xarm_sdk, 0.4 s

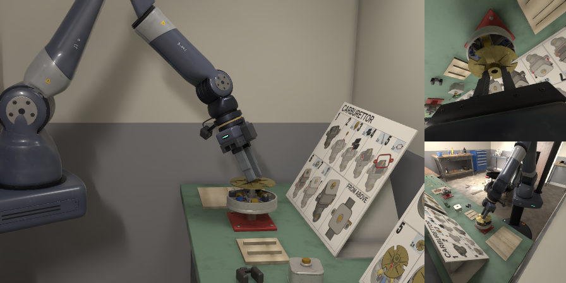R 484 -299 940, 23 -41 -88, 87 49 0, 28. Camera -357 -1246 1276, 59 78 -20, 80 -60 2
arm.set_servo_cartesian([484.5, -298.8, 939.5, -179.8, 28.0, 119.3])
arm.set_gripper_position(213)

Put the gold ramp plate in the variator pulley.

arm.set_servo_cartesian([483.7, -299.0, 930.1, -179.8, 28.1, 119.3])
arm.set_gripper_position(143)
